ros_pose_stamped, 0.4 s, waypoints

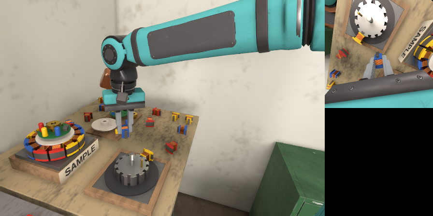R 570 8 107, 0 -1 -100, 57 82 0, 20. Base. Camera 215 364 408, 49 -77 -42, -83 -56 6
pose: {position: {x: 0.5703, y: 0.0081, z: 0.1068}, orientation: {x: 0.297, y: 0.955, z: -0.002, w: 0.002}}
gripper: {position: 0.0205}
base: {forward: 0.0000, left: 0.0000, turn_left: 0.000}

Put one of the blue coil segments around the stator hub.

pose: {position: {x: 0.5365, y: 0.0382, z: 0.0964}, orientation: {x: 0.249, y: 0.969, z: 0.001, w: -0.002}}
gripper: {position: 0.0001}
base: {forward: 0.0001, left: -0.0002, turn_left: 0.000}
